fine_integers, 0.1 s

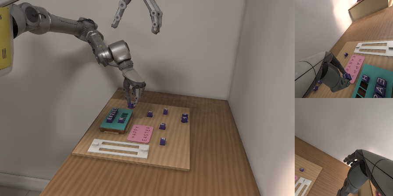R 630 6 1322, 0 0 -100, 100 0 0, 104, tips 9 -10 133, 25 112 135, 7 113 135, -11 113 131. L 540 330 959, 0 1 -100, -91 42 0, 7, tips 16 -34 134, 17 -65 135, 7 -48 68, -11 -46 61. Base. Camera 901 -884 1431, -22 92 -33, 96 27 9
62968,623,132162,-22207,-22215,47,10370,877,-987,13311,2491,11223,13493,654,11267,13535,-1140,11306,13135,53985,33005,95886,-16851,26476,72,665,1580,-3373,13402,1707,-6488,13536,722,-4827,6834,-1086,-4572,6062,0,0,0

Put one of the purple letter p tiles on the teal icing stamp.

62986,597,132156,-22211,-22214,25,10370,878,-985,13311,2491,11221,13493,655,11266,13535,-1140,11305,13136,52880,33280,95672,-14887,27737,30,0,1642,-4469,13046,1864,-5420,13205,718,-4827,6822,-1084,-4576,6055,2,1,0
